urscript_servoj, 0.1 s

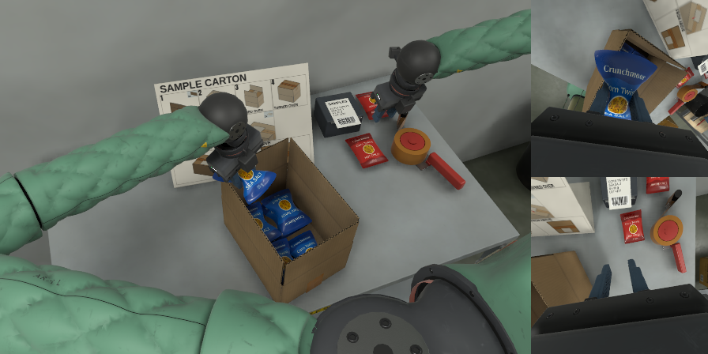R joints 90 54 -110 124 -117 69 77, 661 -217 282, 26 0 -97, 0 -100 0, 31. L joints 82 57 -98 128 -103 70 98, 596 177 309, 6 -20 -98, 42 -89 20, 34. Torso joints 860. Base. Camera 22 385 1110, 55 -25 -80, -39 -92 2
servoj([1.5766, 0.9404, -1.9272, 2.1713, -2.0451, 1.2126, 1.3519]) # right
rq_move(184) # right
servoj([1.4298, 0.9969, -1.7033, 2.2424, -1.7977, 1.2143, 1.7031]) # left
rq_move(177) # left
set_torso([0.860])
set_base([0.000, 0.000, 0.0000])

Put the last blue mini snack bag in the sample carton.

servoj([1.5742, 0.9400, -1.9284, 2.1706, -2.0483, 1.2108, 1.3531]) # right
servoj([1.4291, 0.9410, -1.7145, 2.2892, -1.8222, 1.2133, 1.7211]) # left
rq_move(179) # left
set_torso([0.861])
set_base([0.000, 0.000, -0.0001])
